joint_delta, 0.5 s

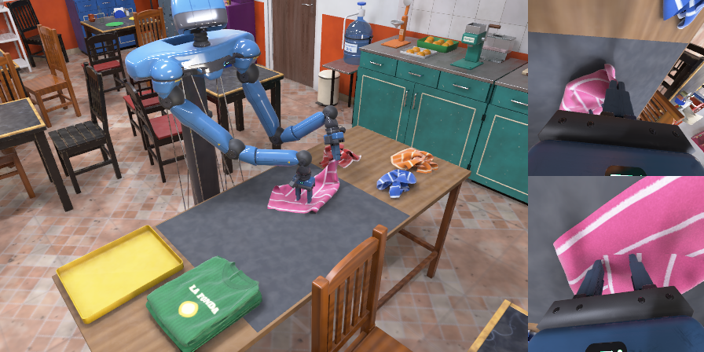R joints -37 43 51 -1 -92 -74, 565 141 823, 3 1 -100, -94 -34 -3, 46. L joints 30 19 109 26 -108 -111, 549 382 942, 46 -21 -86, 88 0 47, 2. Torso joints 636. Base. Camera 1628 -954 1981, -65 52 -56, 64 76 -3

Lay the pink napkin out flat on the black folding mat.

R500504472500525500500 L500501498500501500503 B500500500
